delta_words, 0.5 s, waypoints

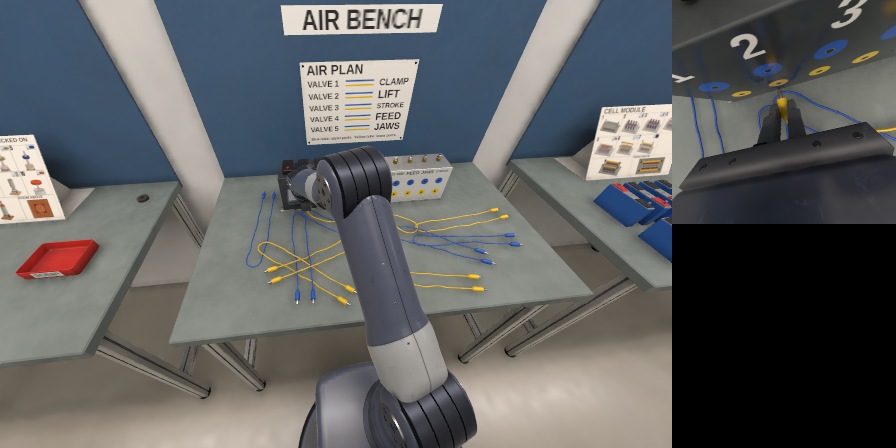R -106 599 666, -6 87 49, 99 0 12, 12. Base. Camera 657, 0 72 69, 100 0 0

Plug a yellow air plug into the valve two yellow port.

R down 1 away 3 cw 1 close 12 B500500500
